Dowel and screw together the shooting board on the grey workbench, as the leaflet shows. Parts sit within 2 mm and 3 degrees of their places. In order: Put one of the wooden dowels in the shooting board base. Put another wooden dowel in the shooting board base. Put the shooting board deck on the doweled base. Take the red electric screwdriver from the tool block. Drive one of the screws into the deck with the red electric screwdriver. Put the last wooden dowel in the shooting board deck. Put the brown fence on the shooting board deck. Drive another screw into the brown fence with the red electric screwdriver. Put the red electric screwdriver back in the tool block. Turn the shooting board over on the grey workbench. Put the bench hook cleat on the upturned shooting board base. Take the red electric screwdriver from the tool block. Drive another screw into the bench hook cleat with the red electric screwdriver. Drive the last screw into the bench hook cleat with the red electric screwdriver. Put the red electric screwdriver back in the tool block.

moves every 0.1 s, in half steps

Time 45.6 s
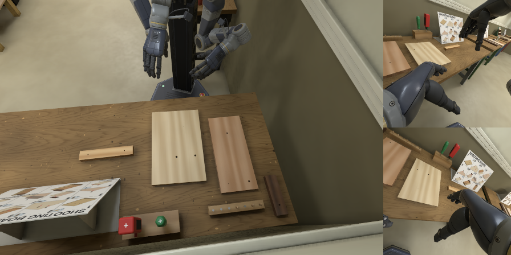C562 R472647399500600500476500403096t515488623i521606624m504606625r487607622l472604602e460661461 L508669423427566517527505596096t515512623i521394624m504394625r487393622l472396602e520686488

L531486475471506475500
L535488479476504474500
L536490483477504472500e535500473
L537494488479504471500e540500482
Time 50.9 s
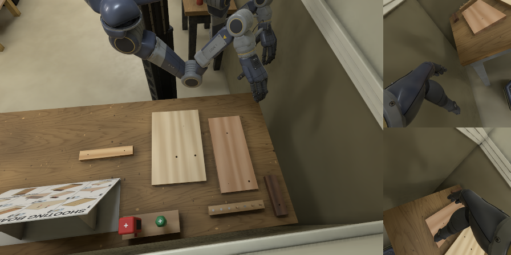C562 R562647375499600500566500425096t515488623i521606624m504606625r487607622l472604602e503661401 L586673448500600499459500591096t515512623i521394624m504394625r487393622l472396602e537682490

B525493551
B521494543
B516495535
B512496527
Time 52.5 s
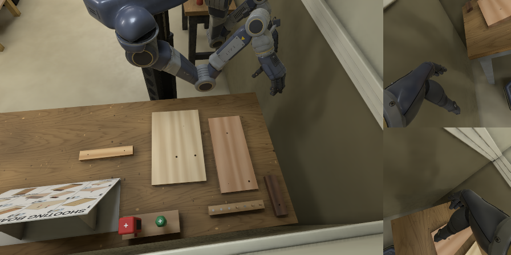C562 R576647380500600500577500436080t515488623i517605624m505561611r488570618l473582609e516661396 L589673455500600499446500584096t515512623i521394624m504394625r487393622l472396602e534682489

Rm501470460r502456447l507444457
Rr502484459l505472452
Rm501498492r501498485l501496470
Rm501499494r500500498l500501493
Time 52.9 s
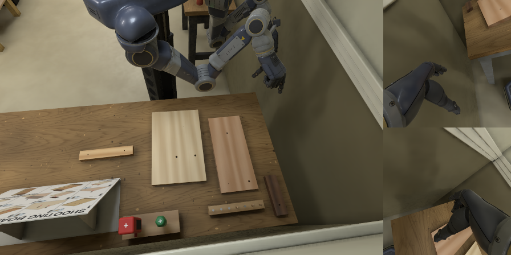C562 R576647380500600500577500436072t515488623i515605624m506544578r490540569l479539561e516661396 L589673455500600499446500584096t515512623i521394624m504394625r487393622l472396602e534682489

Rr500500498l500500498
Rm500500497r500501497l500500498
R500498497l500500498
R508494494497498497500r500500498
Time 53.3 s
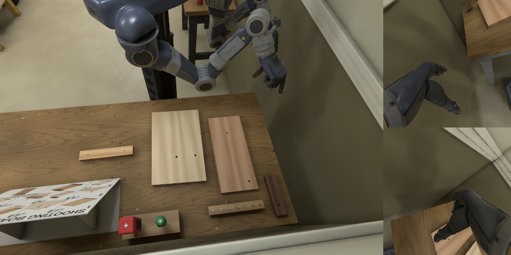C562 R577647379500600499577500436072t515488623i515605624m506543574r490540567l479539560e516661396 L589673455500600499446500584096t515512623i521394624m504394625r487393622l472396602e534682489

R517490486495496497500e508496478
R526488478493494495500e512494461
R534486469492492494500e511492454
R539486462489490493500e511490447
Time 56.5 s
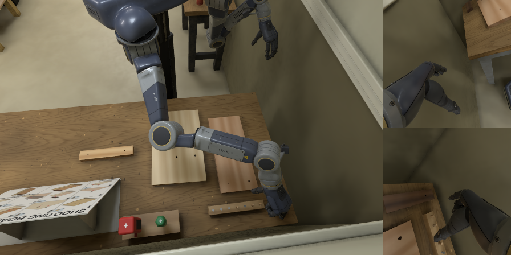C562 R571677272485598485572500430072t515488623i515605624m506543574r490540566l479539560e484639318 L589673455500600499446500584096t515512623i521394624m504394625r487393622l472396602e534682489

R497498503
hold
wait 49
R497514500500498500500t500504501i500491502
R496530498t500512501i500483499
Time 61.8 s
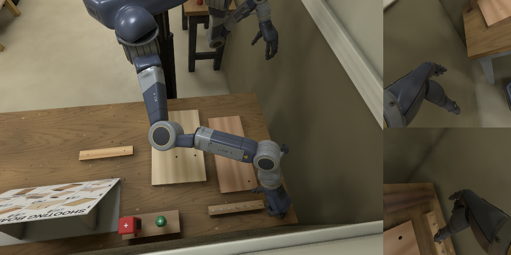C562 R570678273485598485572500431070t515488623i515604624m506543574r490540566l479539560e483640318 L589673455500600499446500584096t515512623i521394624m504394625r487393622l472396602e534682489

R494542499t500511501i500484497
R497542503t500512499i500488491
R498536504t500510494i501488484
R500528503t500512487i501489486
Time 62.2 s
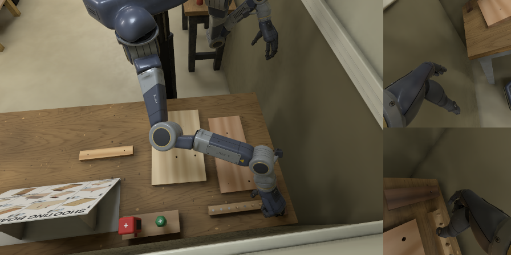C562 R570687273485598485572500431044t515504623i515583616m506543574r490540566l479539560e483644320 L589673455500600499446500584096t515512623i521394624m504394625r487393622l472396602e534682489

R498514501t500512484i501490492
R498502501t501511487i501490498
Rt501513493i501489500
Ri501495500
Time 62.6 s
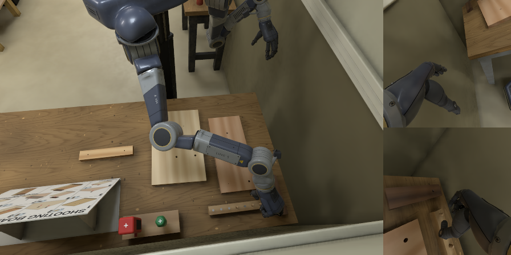C562 R570689273485598485572500431025t516517608i517571608m506543574r490540566l479539560e483645320 L589673455500600499446500584096t515512623i521394624m504394625r487393622l472396602e534682489

Rt501509500i500498500
Rt500503499i501495498m500500499r500500499l500500499
Rt501510496i503487493m500500497r500500497l500500497
R498500501t500501500i500498500m500501500r500501500l500501500
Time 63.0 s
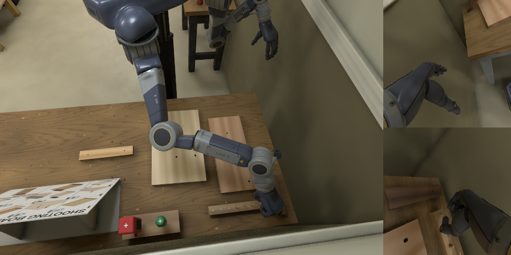C562 R570689273485598485572500431010t517528606i518562606m506543573r490540565l479539559e483645320 L589673455500600499446500584096t515512623i521394624m504394625r487393622l472396602e534682489

R497508500t501501501i499503502m500500501r500500501l500500501
R496516498t500498502
R497516500
R498514501
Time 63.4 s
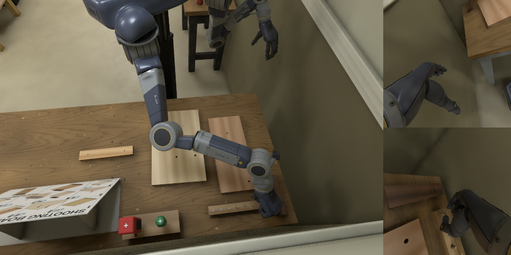C562 R570692272485598485572500431010t517529606i518565608m506543574r490540566l478539560e483646321 L589673455500600499446500584096t515512623i521394624m504394625r487393622l472396602e534682489

R498514501
R498512501
R498506501
hold
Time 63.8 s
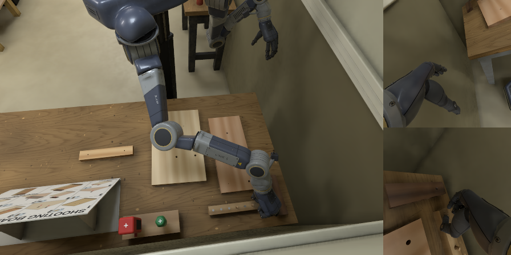C562 R570695272485598485572500431010t517529606i518565608m506543574r490540566l478539560e483647321 L589673455500600499446500584096t515512623i521394624m504394625r487393622l472396602e534682489

hold
Rt500504500i500496500
Rt500505500i500495500
hold
Ri500495500
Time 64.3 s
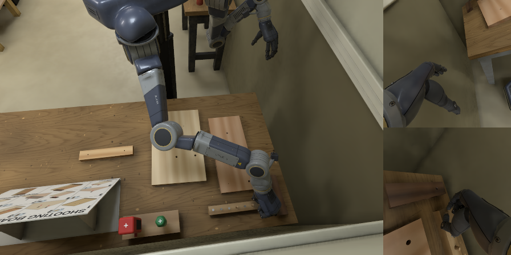C562 R570695272485598485572500431004t517533606i518561608m506543574r490540566l478539560e483647321 L589673455500600499446500584096t515512623i521394624m504394625r487393622l472396602e534682489

Ri501495500
Rt500501500i501495500
Rt500502500i501495500
Rt500503500i500495500
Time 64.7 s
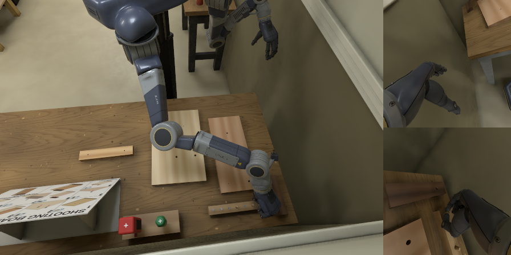C562 R570695272485598485572500431000t517535607i519555608m506543574r490540566l478539560e483647321 L589673455500600499446500584096t515512623i521394624m504394625r487393622l472396602e534682489

Rt500501500i500498500
Rt500501498i500498498r500500499
R498498501t501503497i501496496m500500497r500500497l501500497
R498488501i501496497
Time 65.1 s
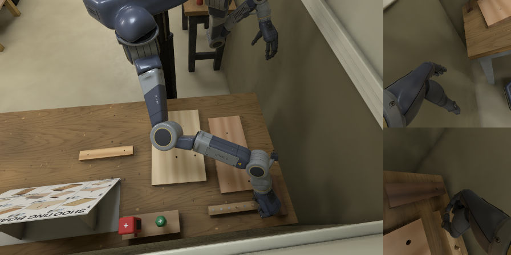C562 R570695272485598485572500431000t517535606i519554607m506543573r490540564l479539558e483647321 L589673455500600499446500584096t515512623i521394624m504394625r487393622l472396602e534682489

R497478503t501505498i501496498m500500497r500500497
R496470501m500500497r500500497l501501497e497486490
R494468502m500500497r500500497e494484489
R483464511m500500497r500500497
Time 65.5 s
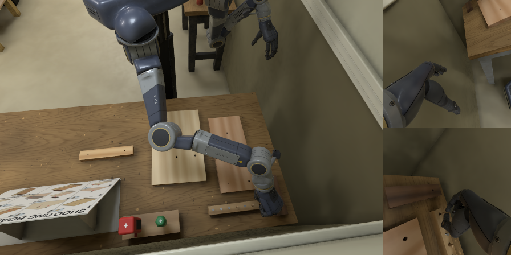C562 R569689272486598485572500431000t518535606i519554607m506543569r490540561l479540555e482645320 L589673455500600499446500584096t515512623i521394624m504394625r487393622l472396602e534682489

R469466525499500498500m500500497r500500497l500500498
R446476542497504497500
R428490557499506498500m500500497r500501497l500500498
R419496565499506498500e428538513
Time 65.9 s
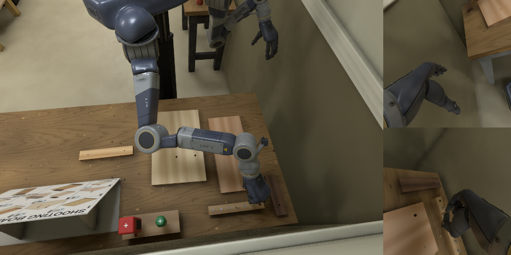C562 R557684283487598483570497429000t518535606i519554607m506543566r491540558l479540553e470650320 L589672455500600499446500584096t515512623i521394624m504394625r487393622l472396602e534682489

R417498566499506498500m500500497l500501498e427538519
R417502566499506498500e431540526
R419504565498506501500m500501498r499501499e434540534
R420502566498506501500e438538538
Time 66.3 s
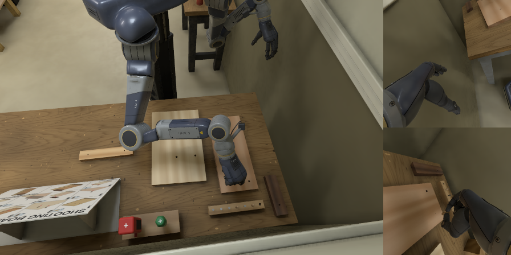C562 R539684297488598482567495426000t518535606i519554607m506544563r490541557l479541551e454659326 L589672455500600499446500584096t515512623i521394624m504394625r487393622l472396602e534682489

R420500566499506498500e439536545
R417502566499506498500m500501500r500502499l500501500e438536551
R417504566498506501500e438532557
R420504563498506501500e439526561
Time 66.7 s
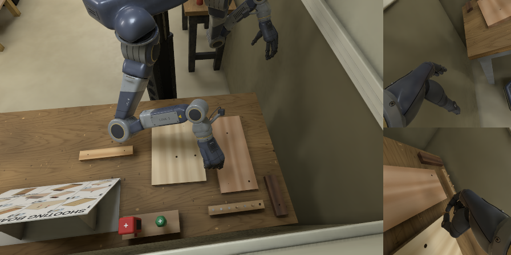C562 R523684309489597481564492423000t518535606i519554607m506545563r490543556l478542551e440667337 L589672455500600499446500584096t515512623i521394624m504394625r487393622l472396602e534682490

R426506558500506500500e439520564
R440518547500506500500e443512557
R457528536500504500500e449502545
R474534522
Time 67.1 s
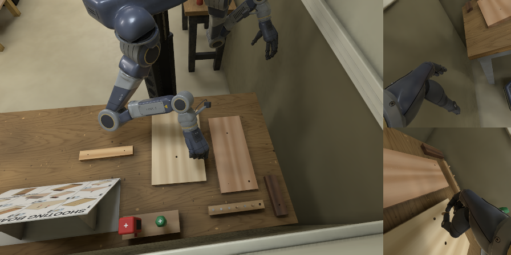C562 R509689320489597480561491421000t518535606i519554607m506545563r490543556l478542551e426670350 L589673455500600499446500584096t515512623i521394624m504394625r487393622l472396602e534682489

R488534510
R494522502
hold
R498500501
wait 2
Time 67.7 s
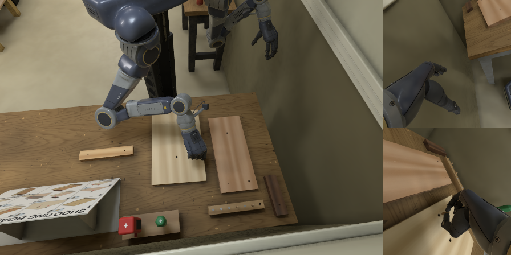C562 R508693320489597480561491421000t518535606i519554607m506545563r490543556l478542551e423669352 L589673455500600500446500584096t515512623i521394624m504394625r487393622l472396602e534682489

R500506503498500501500
R500512503498500504500
R499512506498500504500
R499508506498500504500
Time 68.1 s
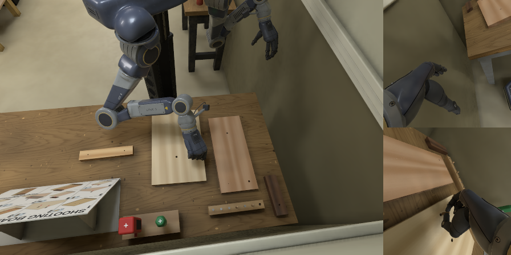C562 R508695321486597479561492421000t518535606i519554607m506545563r490543556l478542551e424669352 L589673455500600499446500584096t515512623i521394624m504394625r487393622l472396602e534682489

R498506504
hold
R497502500
R499502498
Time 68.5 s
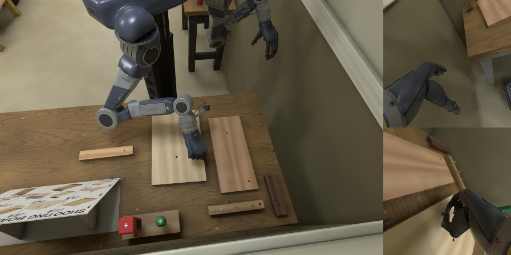C562 R508696321485597479561492421000t518535606i519554607m506545563r490543556l478542551e424669352 L589673455500600499446500584096t515512623i521394624m504394625r487393622l472396602e534682489

R497500500
R496500501
R495500504
R498502504
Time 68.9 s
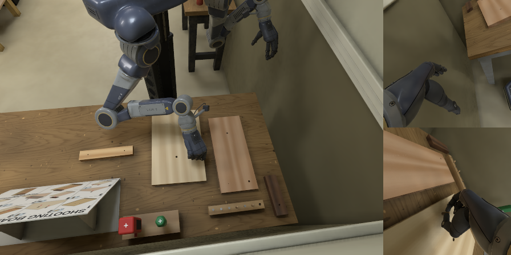C562 R508696321485597479561492421000t518536606i519554607m506545563r490543556l478542551e423669352 L589673455500600499446500584096t515512623i521394624m504394625r487393622l472396602e534682489

R500504503e499496493
R498504501e499492486
R498506501e496488483
R498504501e497486484
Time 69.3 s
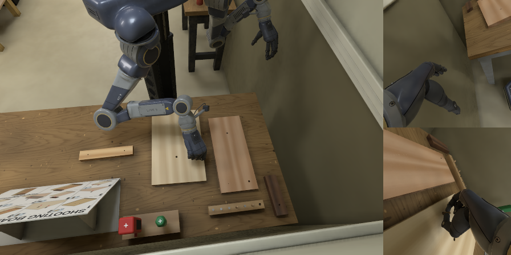C562 R508697321485597479561492421000t517536606i519554608m506545563r490543556l478542551e423667349 L589673455500600499446500584096t515512623i521394624m504394625r487393622l472396602e534682490

R498498501e498492488
R497494503t500503499i500496499e502498496
Rt500502499i500498499m500499501r500500501l501500501e502500499
Rm500499503r500499503l501499502
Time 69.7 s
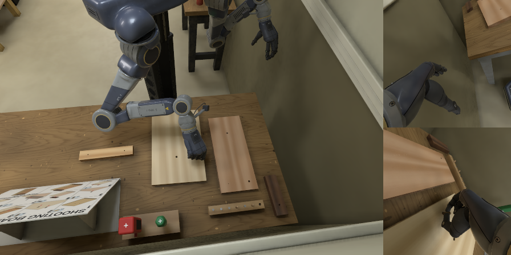C562 R508696321485597479561492421000t517536606i519554608m506545563r490543556l478542551e422666348 L589673455500600500446500584096t515512623i521394624m504394625r487393622l472396602e534682490

Rm500499504l501499503
Rr500499503
hold
hold
hold
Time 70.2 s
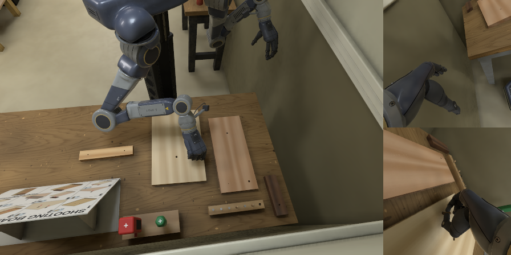C562 R508696321485597479561492421000t517536606i519554608m506544567r490542560l479541554e422666348 L589673455500600500446500584096t515512623i521394624m504394625r487393622l472396602e535682490

R500492500
R500486500
R500484500
R498486501i500497499
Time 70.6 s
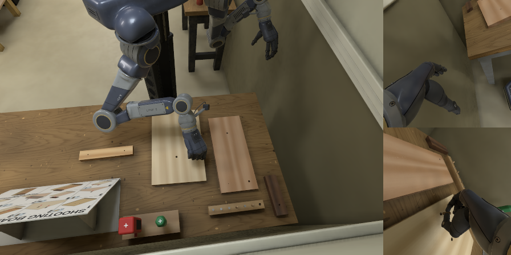C562 R508694321485597479561492421000t517536606i519554608m506544567r490542560l479541554e423667347 L589673455500600500446500584096t515512623i521394624m504394625r487393622l472396602e535682490

hold
hold
Rt500503499i501496498r500500499
Rl500500499
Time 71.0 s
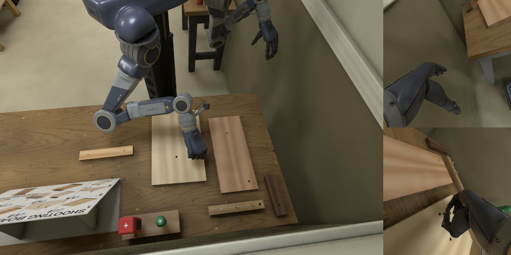C562 R508693321485597479561492421000t517536606i519554608m506544567r490542560l479541554e424667347 L589673455500600499446500584096t515512623i521394624m504394625r487393622l472396602e535682490

Rm500500499
R500506500
R500512500500502503500t500502499i500497498
R498514501m500500501r500500501l500500501
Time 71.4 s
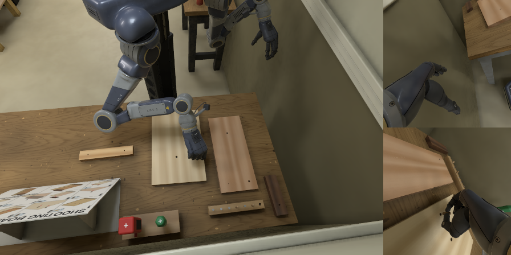C562 R508694321484597479561493421000t517536606i519554608m507544566r490542559l479541553e424667347 L589673455500600499446500584096t515512623i521394624m504394625r487393622l472396602e535682490

R498510501
R500506500m500500502
hold
R500500500
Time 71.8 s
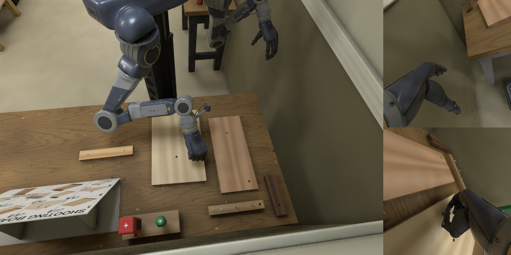C562 R508696321484596479560493421000t517535606i519554608m507544568r490542560l478541554e424667347 L589673455500600500446500584096t515512623i521394624m504394625r487393622l472396602e535682490

R497500500
R496502501
R494500502
R495500504
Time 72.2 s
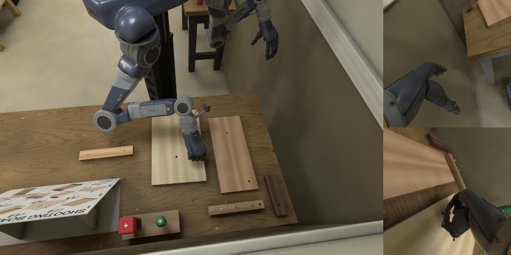C562 R508697321484596479560493421000t517535606i519553608m507544568r490542560l478541554e423667347 L589673455500600499446500584096t515512623i521394624m504394625r487393622l472396602e535682490

R499500506
R503500503
R503502503
R501504502
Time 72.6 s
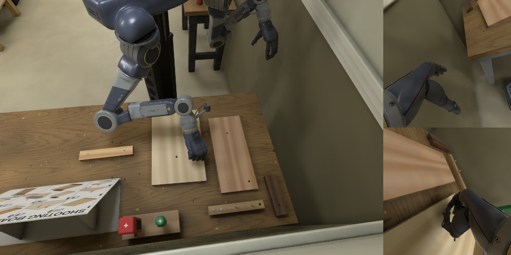C562 R508697321484596479560493421000t517535606i519554608m507544568r490542560l478541554e424667347 L589673455500600500446500584096t515512623i521394624m504394625r487393622l472396602e535682490

R497506500
hold
hold
R498496501
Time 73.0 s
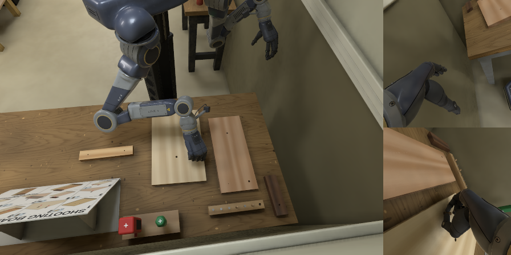C562 R508698321484596479560493421000t517535606i519554608m507544568r490542560l478541554e423667348 L589673455500600499446500584096t515512623i521394624m504394625r487393622l472396602e534682490

R498492501
hold
hold
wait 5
R498492501
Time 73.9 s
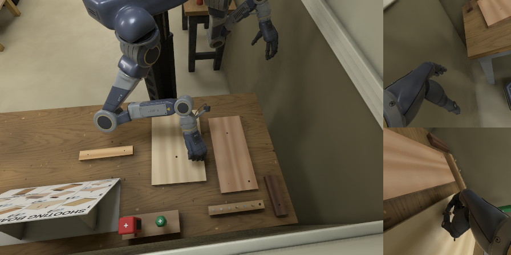C562 R508697321484596479560493421000t517535606i519554608m507544568r490542560l478541554e424667347 L589673455500600500446500584096t515512623i521394624m504394625r487393622l472396602e535682490

R498486501
R498484501
R498486501
R498492501
